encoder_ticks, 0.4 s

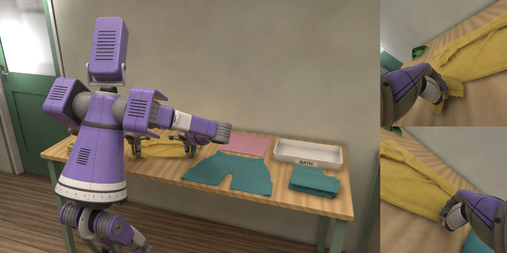R joints 79 54 -90 110 22 -52 71, 493 -178 14, 4 1 -100, 99 14 4, 0, tips 16 44 121, 21 57 124, 4 57 124, -12 55 121. L joints 65 32 -84 120 8 -105 107, 400 88 15, 3 2 -100, -88 -47 -4, 0, tips 16 -43 122, 21 -58 125, 4 -56 124, -12 -54 122. Torso joints 456. Base. Camera -992 -779 879, 85 34 -39, 36 -93 -1
2949,2667,1026,3296,2297,1458,2860,0,16,44,121,21,57,124,4,57,124,-12,55,121,2793,2415,1091,3409,2142,850,3262,0,16,-43,122,21,-58,125,4,-56,124,-12,-54,122,456,0,0,2048

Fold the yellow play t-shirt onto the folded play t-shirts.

2951,2667,1026,3296,2301,1456,2858,0,16,51,118,21,50,122,4,55,123,-12,54,121,2795,2416,1095,3415,2146,846,3259,0,16,-53,118,20,-48,122,4,-53,123,-12,-53,122,456,0,0,2048
